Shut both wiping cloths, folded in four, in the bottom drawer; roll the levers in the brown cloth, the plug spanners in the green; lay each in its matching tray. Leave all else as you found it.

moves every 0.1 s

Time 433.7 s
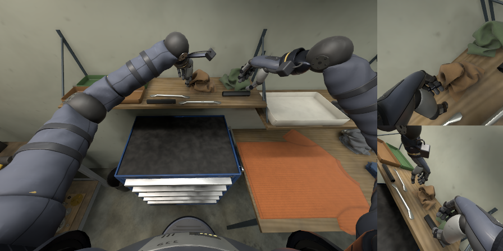C548 R549562360482594529451466580026t515526624i521567626m504567625r487568622l473570609e619564278 L494573386502599513488513402025t515473624i521433625m504433625r488432622l473430609e423556317 E500549

R507500482500495500500 L506507506496492501500
R507500482500495500500 L506508506496492500500
R506500482499495500500 L505510506496492500500
R506499483499495500500 L504511506496492500500
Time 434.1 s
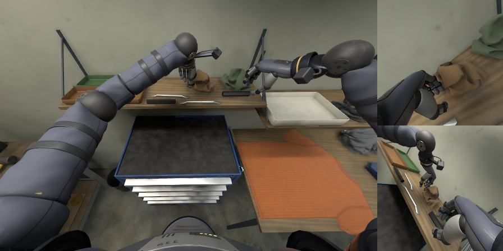C548 R552562352480594528446466577026t515526624i521567626m504567625r487568622l473570609e624563270 L497577388501600507500507400025t515473624i521433625m504433625r488432622l473430609e431555318 E500549

R506500484500495500500 L502512504497493500500
R505500485500496500500 L501513502498495500500
R503500487500496500500 L500513501499497500500
R502500491 L500511500499499500500
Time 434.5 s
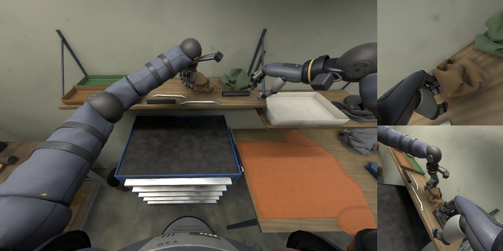C548 R554562346478594527441466573026t515526624i521567626m504567625r487568622l473570609e627561264 L497583389500600503508503400025t515473624i521433625m504433625r488432622l473430609e435557318 E500549

R501500495 L499506500
hold
hold
L500500500
hold
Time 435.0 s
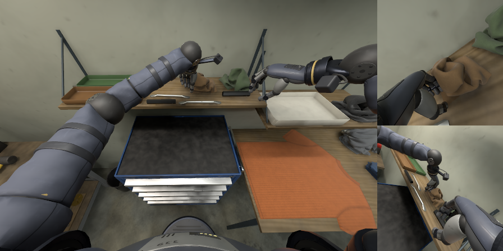C548 R554562345478594526440466572026t515526624i521567626m504567625r487568622l473570609e627561262 L497584389500600502508502400025t515473624i521433625m504433625r488432622l473430609e435558318 E500549

L500501500
L500502500
L500503500
R500500500500499500500 L500503500
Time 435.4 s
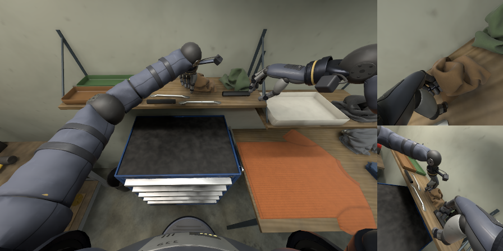C548 R554562345478594526440466572026t515526624i521567626m504567625r487568622l473570609e627561262 L498585390500600502508502400025t515473624i521433625m504433625r488432622l473430609e435558318 E500549

L500503500
L500503500
L499503500
L499503500
